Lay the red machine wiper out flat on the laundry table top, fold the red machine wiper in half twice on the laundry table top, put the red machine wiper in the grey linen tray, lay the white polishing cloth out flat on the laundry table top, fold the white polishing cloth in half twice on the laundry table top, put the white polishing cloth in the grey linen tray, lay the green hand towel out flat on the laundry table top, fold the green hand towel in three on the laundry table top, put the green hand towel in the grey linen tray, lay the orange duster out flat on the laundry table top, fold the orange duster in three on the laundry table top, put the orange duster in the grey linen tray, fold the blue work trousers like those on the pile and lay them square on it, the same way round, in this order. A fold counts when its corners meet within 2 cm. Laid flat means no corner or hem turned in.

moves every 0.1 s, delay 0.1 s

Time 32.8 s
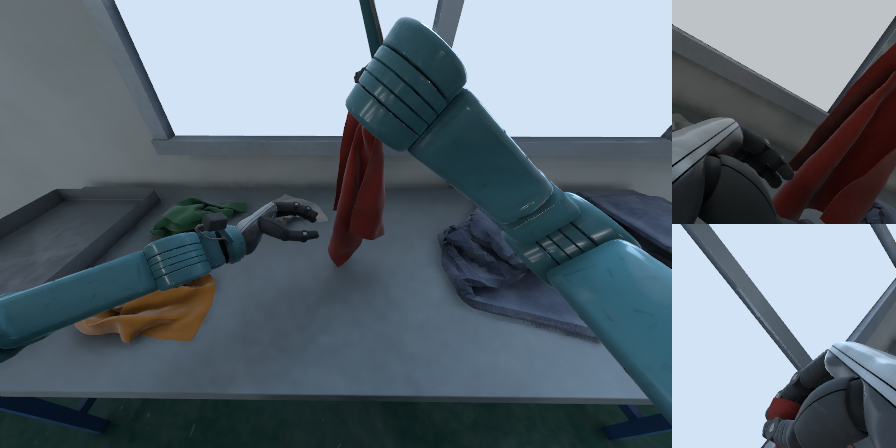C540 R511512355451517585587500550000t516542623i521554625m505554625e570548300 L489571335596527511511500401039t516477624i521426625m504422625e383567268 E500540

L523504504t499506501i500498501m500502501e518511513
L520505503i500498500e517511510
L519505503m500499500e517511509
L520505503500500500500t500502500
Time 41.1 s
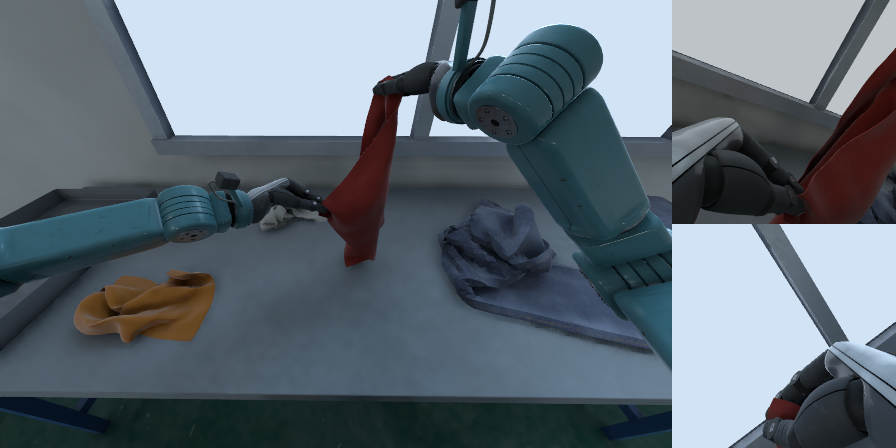C540 R519516357421524556557499582000t516542623i521554625m505554625e592554292 L490563341593538497497501400000t515456625i521450626m505451626e386549278 E500540

R513505503499485499500t500511496i500492497m500496498e521503487 L476483506500504505500e492471491
R511508503499485498500e519503487 L481481508500504505500e496489495
R511509503500484498500t500509497 L485476512501505506500e500496500
R510511503500484498500 L488472513501506507500
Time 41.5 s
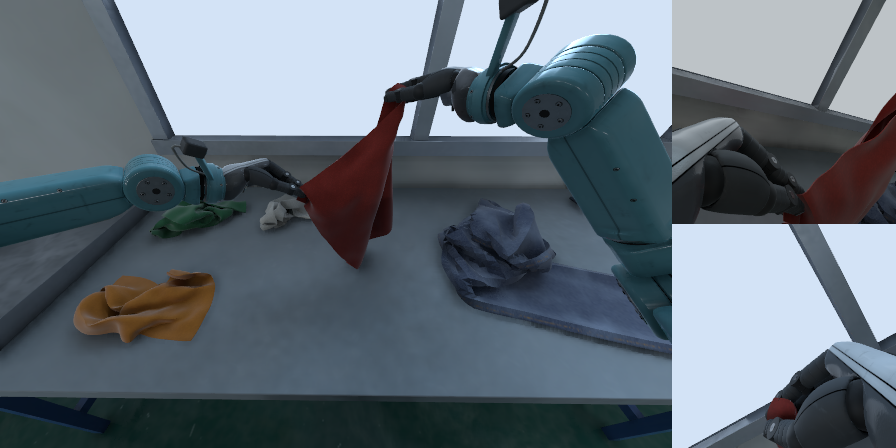C540 R525520357410527534535500594000t516542623i521555625m504554625e603556285 L480554345589545491490500400000t515456625i521450626m505451626e383536275 E500540

R510513504499483498500t500510496 L489472514501506507500
R509511504499483498500 L488472514501505507500
R509511504500483497500 L487473514502505507500
R509512504500484497500 L488473514502505507500
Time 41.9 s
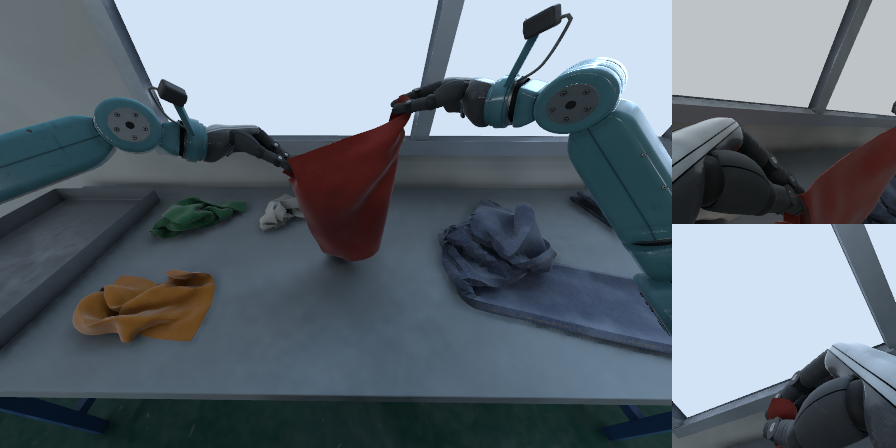C540 R529524358405530511511500599000t516542623i521555625m504554625e606557283 L475543351583554485482501402000t515456625i521450626m505451626e386533278 E500540

R509512504500484498500 L488474515501505507500
R509511504500483498500 L487473516501504508500
R508511503500483497500 L487474516502504508500
R506507502500488498500t500512495i499490496m500495497 L490481511501503505500e514485508
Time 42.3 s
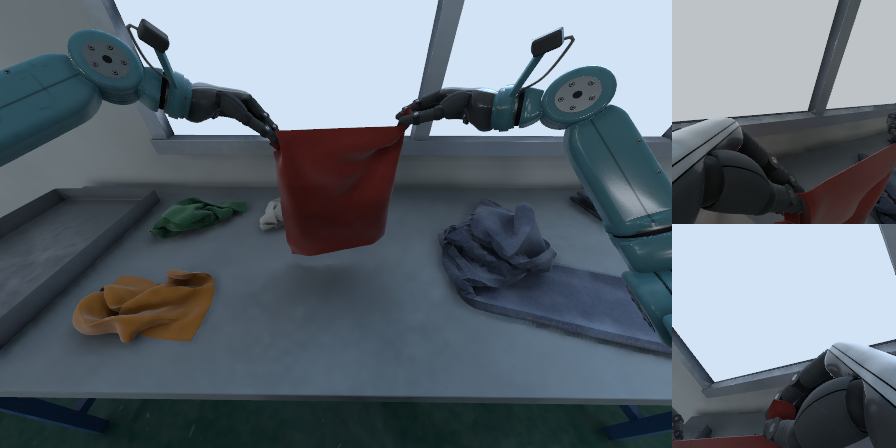C540 R531529358406533491490500599000t516542623i521555625m504555626e604558285 L470533356576562481476500403000t515455625i521449626m505451626e391529282 E500540

Rt501515494i499489495m500493496 L494491505
Rt501518492i499487494m500492496
R502501500500500499500t502521491i498486494m501491496
Rt502524489i498484493m501490495
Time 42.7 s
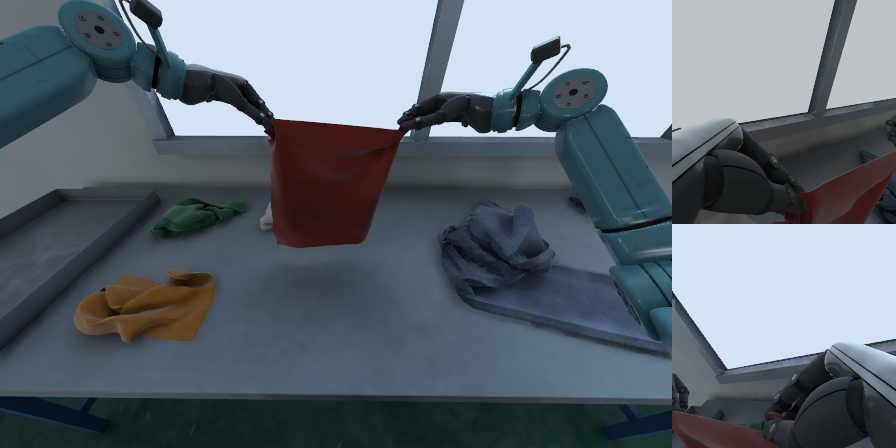C540 R532530358407533483482500598000t516541623i522553625m504555626e601558287 L469530358574564480474500403000t515455625i522449626m505451626e395525284 E500540

Rt503525488i498483492 L498501501
hold
Rm500489495
Ri493487494
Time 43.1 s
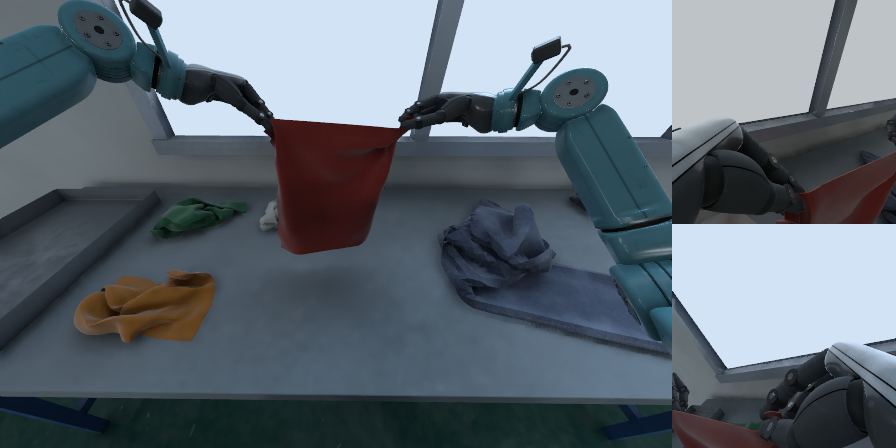C540 R533531358407534483482500598000t519540624i527550624m505555626e601558286 L468530358574564480474500403000t515455625i522449626m505451626e395525284 E500540

Rt500528487
hold
Ri495485493m501490495
hold
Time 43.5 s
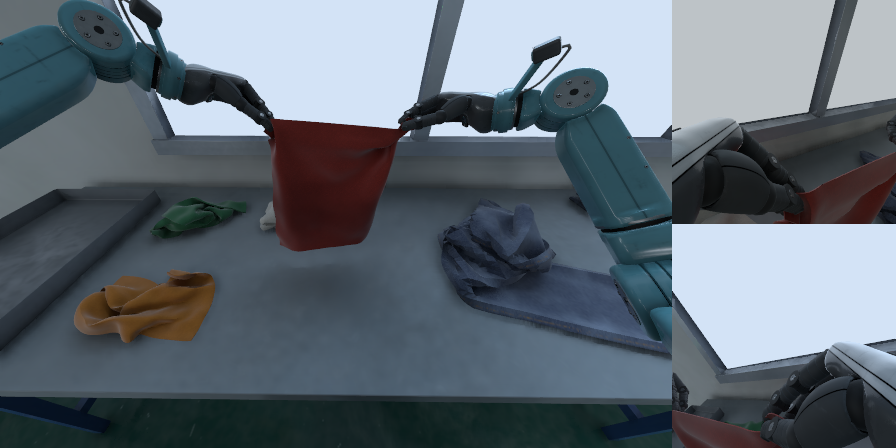C540 R533531359407534483482500598000t518540624i524552625m504554626e601558286 L468530358574564480474500403000t515455625i522449626m505451626e395525284 E500540

Rt501528487
Ri492488494
hold
Ri495485493
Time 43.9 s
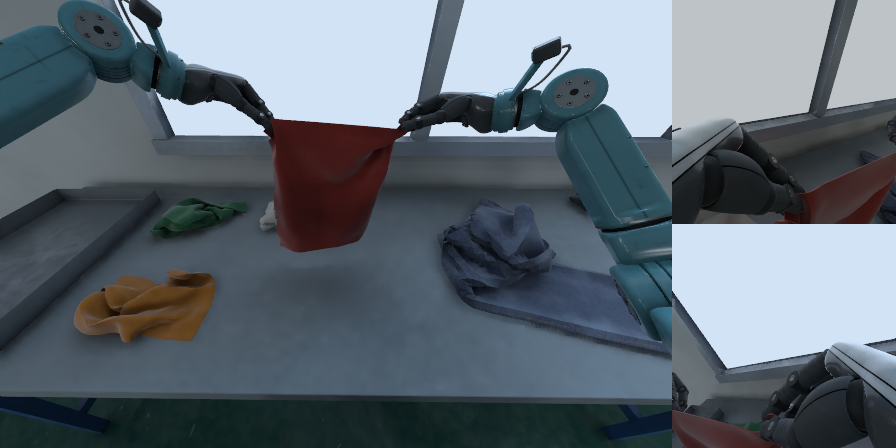C540 R533531359407534483482500598000t516542624i518552625m504552625e601557286 L468530358574564480474500403000t515455625i522449626m505451626e395525284 E500540

Ri502483492
Rt501523489i501484493m500493496
Rt499515494i498490496m500495498
Rt499510496i499493497m500497498
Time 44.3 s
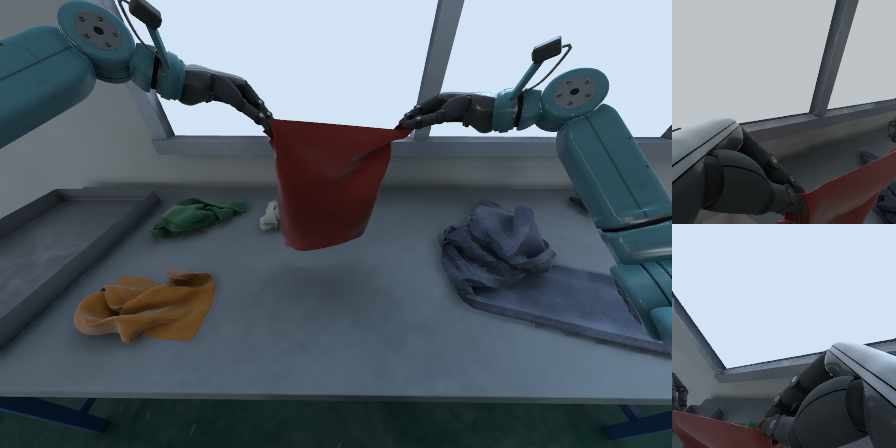C540 R533531359407534483482500598000t518543624i522552625m504552625e601557286 L468530358574564480474500403000t515455625i522449626m505451626e395526284 E500540

hold
Rt499511496m501496498
hold
Ri500492497
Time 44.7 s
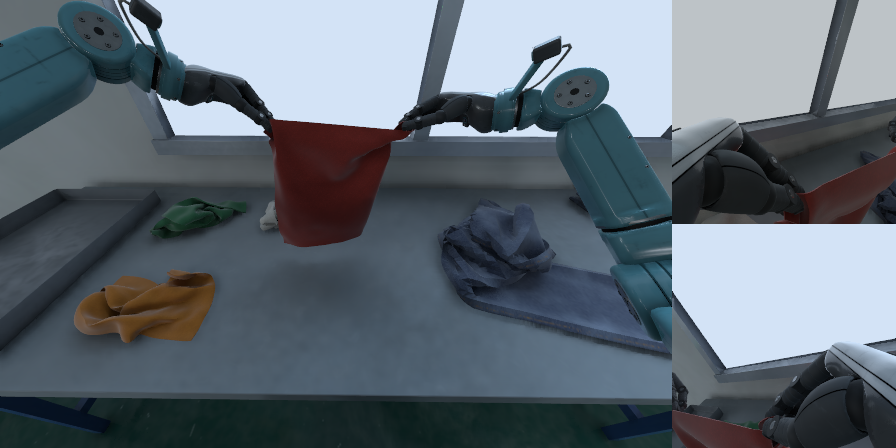C540 R533531359407534483482500598000t517543624i520552625m504552625e601557286 L468530358574564480475500403000t515455625i522449626m505451626e394526284 E500540

hold
hold
hold
hold
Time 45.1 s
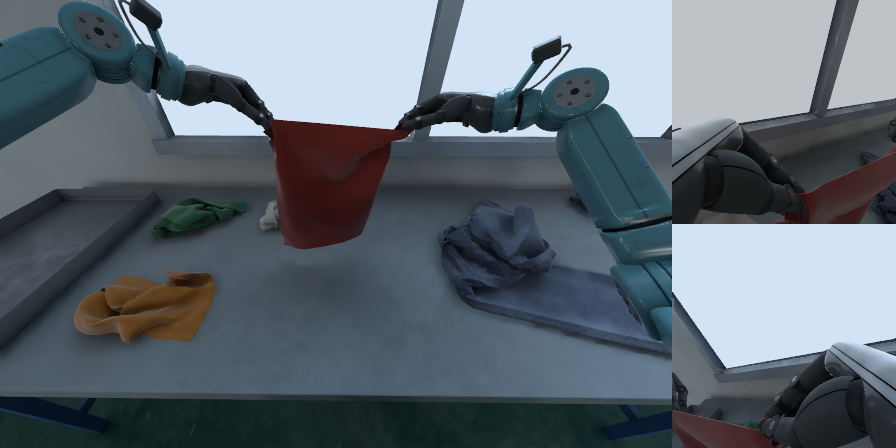C540 R533531359407534483482500598000t517542624i521552625m504552625e601557286 L468530358574564480475500403000t515455625i522449626m505451626e394526284 E500540

hold
hold
hold
hold
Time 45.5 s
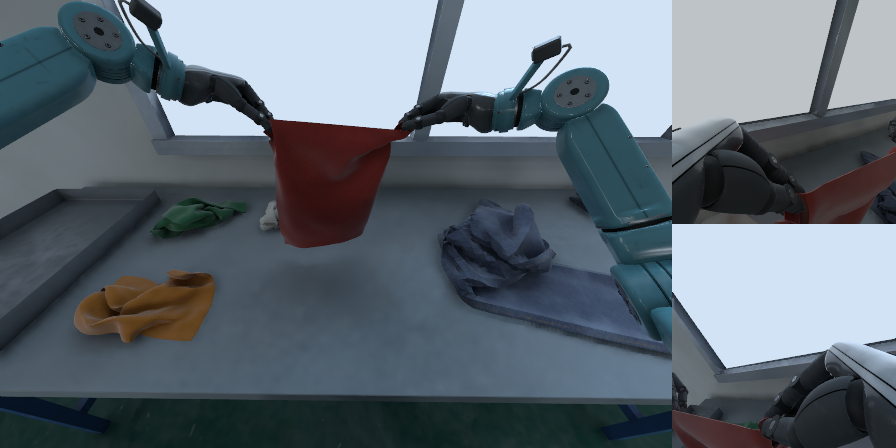C540 R533531359407534483482500598000t517542624i521552625m504552625e601557286 L468530358574564480475500403000t515455625i522449626m505451626e394526284 E500540

hold
hold
hold
hold
hold
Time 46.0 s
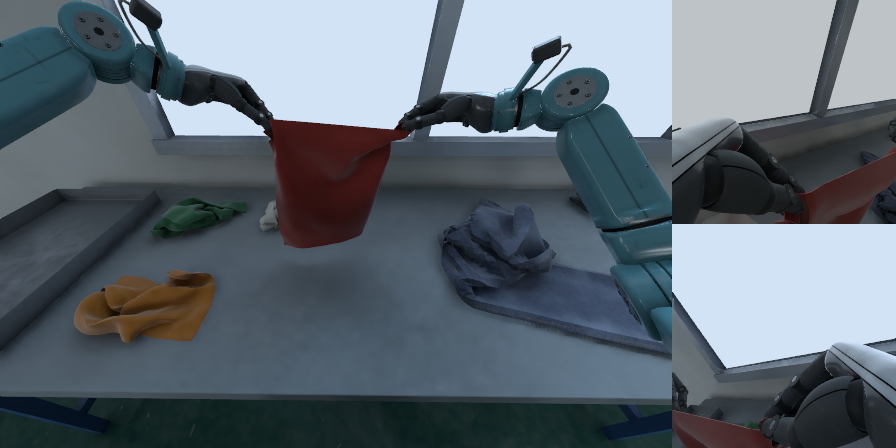C540 R533531359407534483482500598000t517542624i521552625m504552625e601557286 L468530358574564480475500403000t515455625i522449626m505451626e394526284 E500540

hold
hold
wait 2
R500499513504500499500 L500500513504500499500
R500499527507499498500 L500500525507500499500
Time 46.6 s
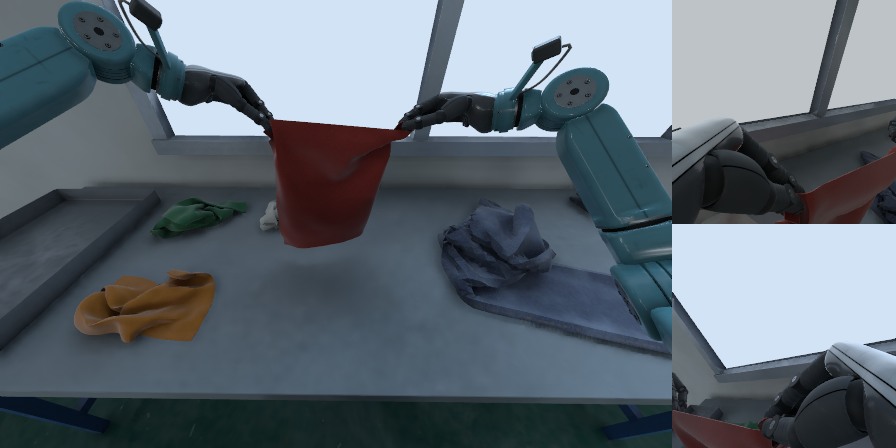C540 R533531359407534483482500598000t517542624i521552625m504552625e601557286 L468530358574564480475500403000t515455625i522449626m505451626e394526284 E500540

R499500534508499498500 L501501532507500498500
R499500533508499498500t499513495i499491497 L501500532508500498500
R499498531509499497500t500515494i499489496m500495498 L501500531508500498500
R498501528509499497500t500518492i499488495m500494497 L501503529508500498500
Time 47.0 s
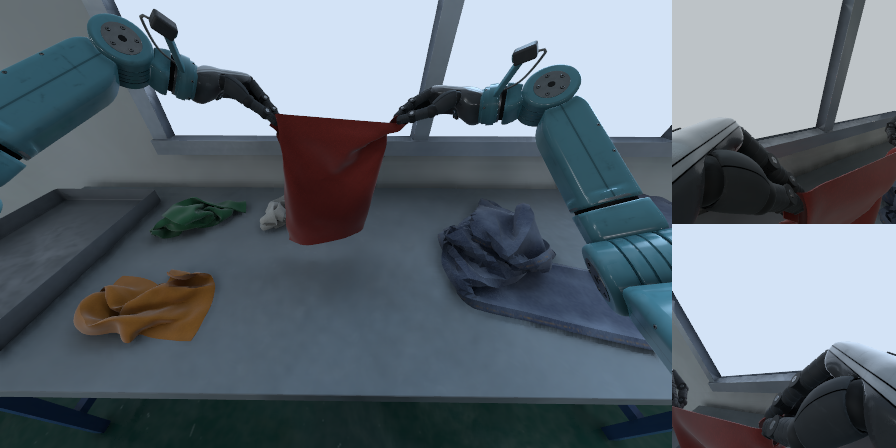C540 R533531371409538486480490598000t517542624i521552625m504552625e592552293 L469530370576564487474510404000t515455625i521449626m505451626e402528290 E500540

R498513515t501521490i499486493m500493496 L501515516
R500526499502501499500t501524489i499484492m501492496 L500526499e487514496
R501533482502501497500t501522490i499486493m501493496 L500532481502499501500
R499533468503500495500t501517493i500488495m500494497e532539476 L500533469503499502500
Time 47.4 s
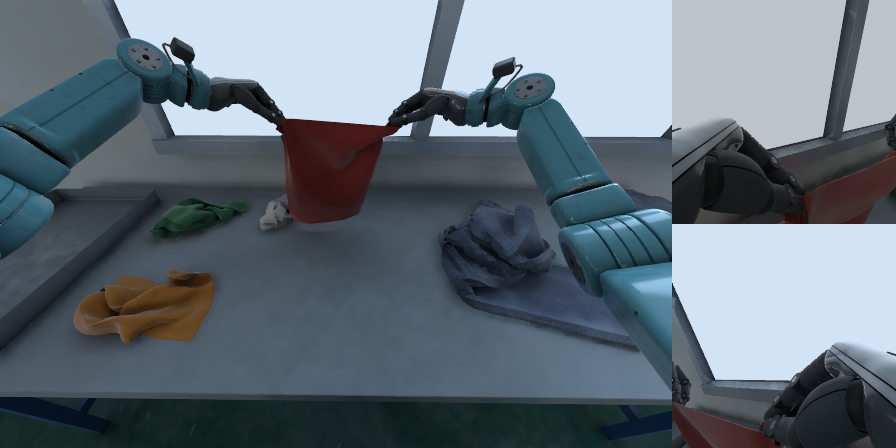C540 R532538377410542488479483596000t516544623i518552625m505552625e589555293 L469537376577564491475517405000t515455625i521449626m505451626e402533290 E500540

R499534462504500494500t501514494i500490496m500495497e534535471 L500534462503500503500
R499534461504500494500t500517493i497489495m500494497e531530470 L500535462503500503500
R498535462504500494500t501520491i498486494m501493497e527526470 L500535463503499503500
R498534462503499494500t502522489i499485493m501492496e525521469 L499535463503499503500
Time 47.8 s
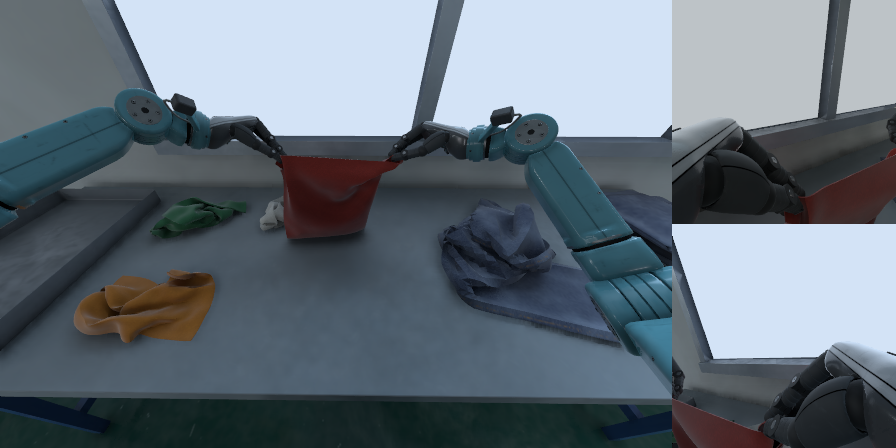C540 R532552362414551492478478595000t516544623i521551625m504551625e603569281 L469552361574567496475521405000t515455625i521449626m505452626e387539279 E500540

R499534462503499494500t503525488i499483492 L500533461503500503500
R500534462503499494500m500492496 L501533461503500503500
R500535463504499494500 L501534462503500503500
R501535464504500494500t501522489i497486493 L500534463503500503500
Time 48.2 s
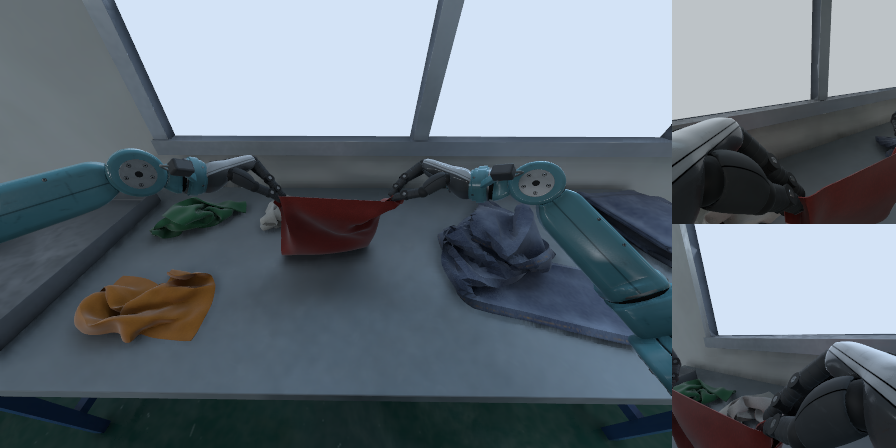C540 R532567346419558495476476594000t517544623i523551625m505551625e612576267 L469567346571570500476525406000t515455625i521449626m505452626e378541269 E500540

R501532467503500495500t500519491i496487494m500494497 L499532466503500503500
R500528470503501495500t499512495i495493497m500497498 L499529469503500503500
R500526471504501495500t498510496i495494497m500498499 L500527470503500503500
R500526472504501495500t500511496i498492497 L502526470503499503500
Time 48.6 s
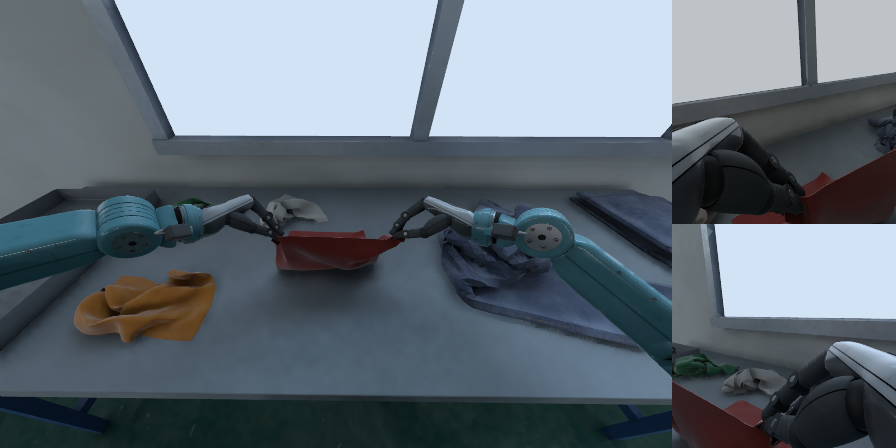C540 R532580333424565499476472593000t516545623i522552625m504549624e619578255 L468580332568573504475528407000t515455625i521449626m505452626e373546261 E500540

R501526471503501495500t501514494i498489495m501496498 L501526470503499502500
R500526471503502495500t501517493i498487495 L500527471503499502500
R499526470503502495500t501520491i498485493m501494497 L500528472503500503500
R499527470503501495500t501518492i498486494m500495497 L500528472503500503500
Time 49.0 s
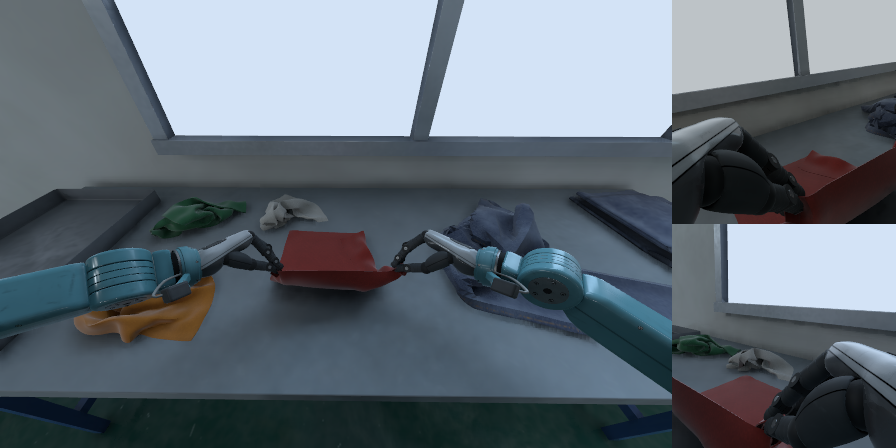C540 R532592321429570505476469592000t517545623i522552625m504550624e623578243 L469591319566575508476531408000t515455625i521449626m505452626e371554253 E500540

R499527470504501496500t500511496i498491497m500497499 L500527472503499503500
R500526470504501496500t500510496i498492497 L500526471503499502500
R500521472502501496500 L500522473
R500517475501501496500i498491496 L500518475501500501500
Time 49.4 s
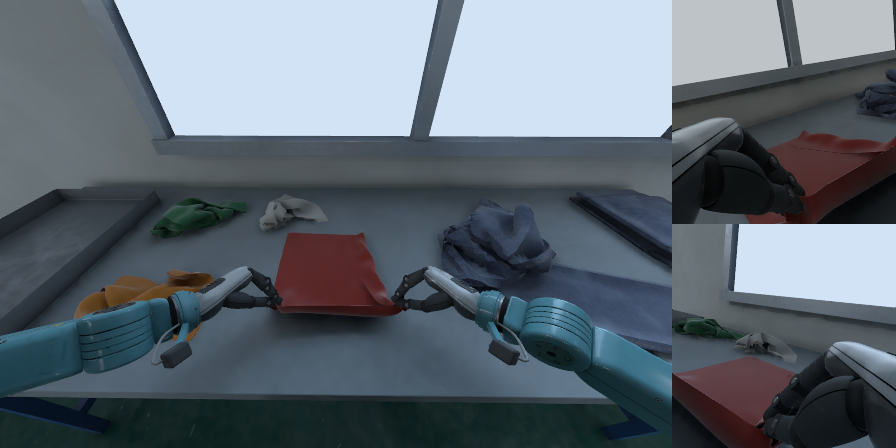C540 R532603308433574510476465591000t516544624i522552626m504550625e624580231 L469603307563577512476534409000t515455625i521449626m505452626e370560245 E500540

R500515477501501496500 L500516477e497503488
R500514478500501497500t500511496 L499514478e498501490
R500508486500501498500 L499508486500501500500
R500503495
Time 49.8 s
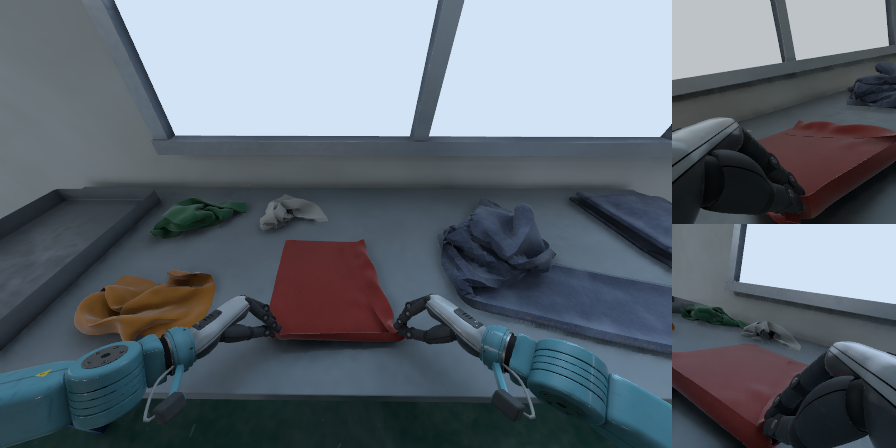C540 R532608300436576512476466591000t516544624i521552625m504549625e623582224 L469608299562577513476534409000t515455625i522449626m505452626e369562242 E500540

hold
Rt501513495i500490496m500497498
Rt501516494i499488495m501496498
R500501498497499498500t501520491i499485493m501494497 L500501498498501502500
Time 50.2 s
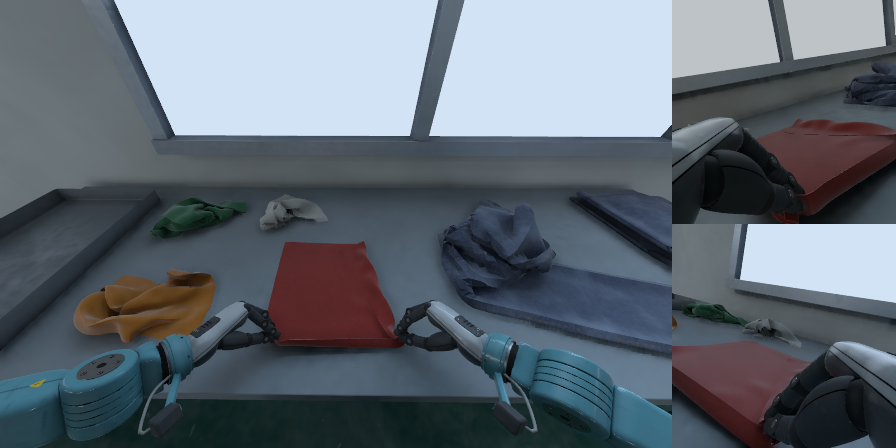C540 R532609298437577512476466591000t516544624i521552626m504550625e623582223 L469609298563577512476534409000t515455625i522449626m505452626e369561241 E500540

R500502494493497494500t501518492i499486494m501495497 L501502494493503506500
R499503490489496491500t501519491i498485494m500494497 L501503491489504509500
R499504489488495490500t500517493i496488495m500495498 L501504490488505510500
R499503491491496492500t499514494i496490495m500497498 L501504491490504508500t503473488i497520491m500509495
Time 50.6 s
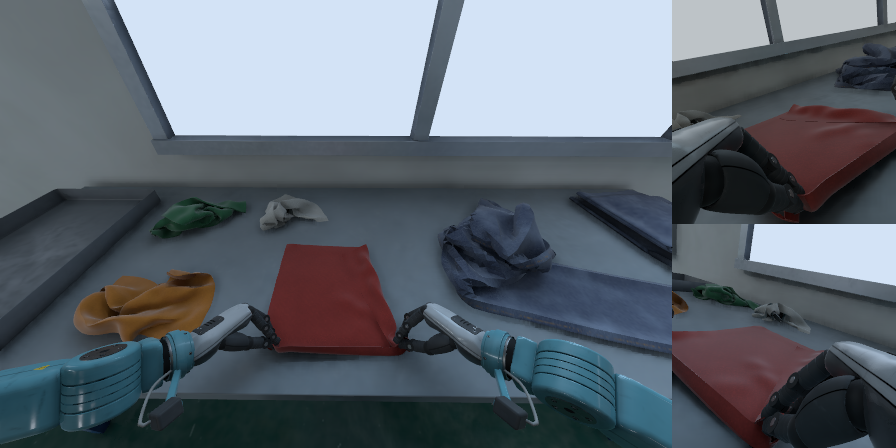C540 R532610295444583501470478593000t518544624i524551626m504549624e624580227 L469610295556583501470522407000t515455625i522449626m505452626e369559244 E500540

R500501496495498496500t498505497i497497498m500503500 Lt501488495i499507497m500501497
R500500499t498494500i499505500m500509501 Lt501501498i500496499m500491500
Rt498489501i500507500m500510501 Lt500510500i499492500m501489501
Rt498489501i498506500m500508501 Lt499512499i499492499m501488501
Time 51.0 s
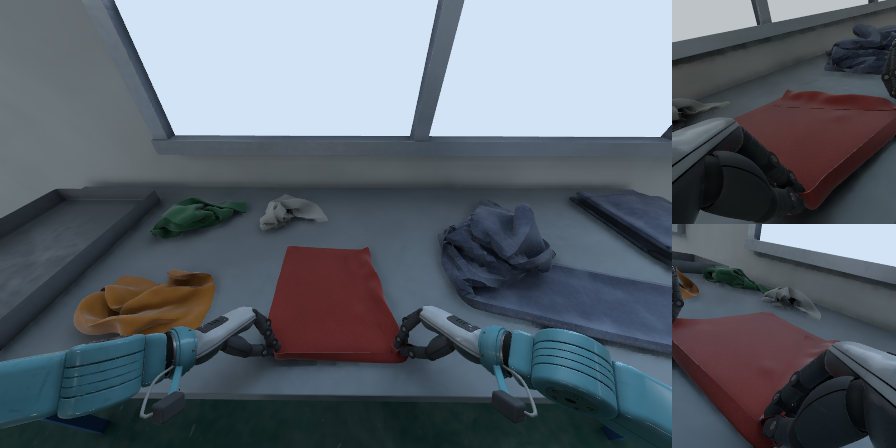C540 R532611293449586494466486593000t516541624i522555626m504555625e625579231 L469611293551586494466514407000t516456624i522445627m504448624e369558247 E500540

Rt499493501m500503500 Lt499512499i499494498m501491500
Rt500498500i499501500 Lt499505500i500498500m501495500
Lt500501500m500500501
Rt500496500i501505500m500505500 Lt500504500i500496500m500497500
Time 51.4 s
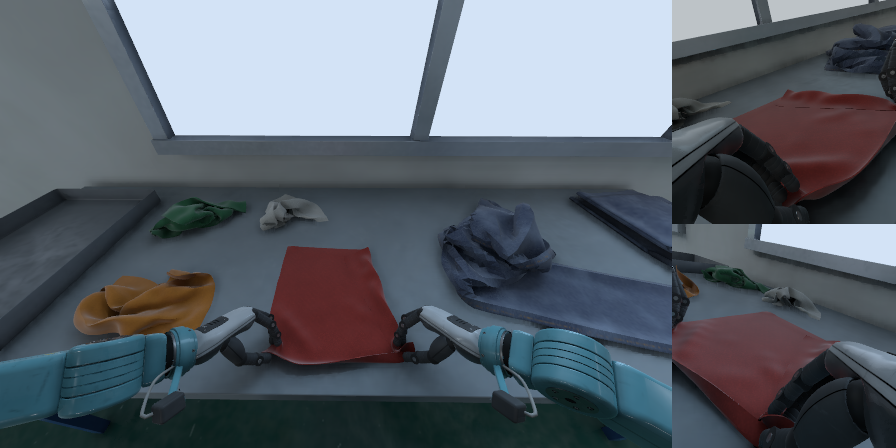C540 R532611293449586494466486593011t515534624i521560626m504560625e625579231 L469611293551586494466514407014t515468624i521439625m505438625e369558247 E500540

Rt500495500i500505500 Lt500504500i500496500
hold
hold
Rt500496500i500504500m500504500 Lt500505500i500494500m499495500
Rt500495500i500505500m500505500
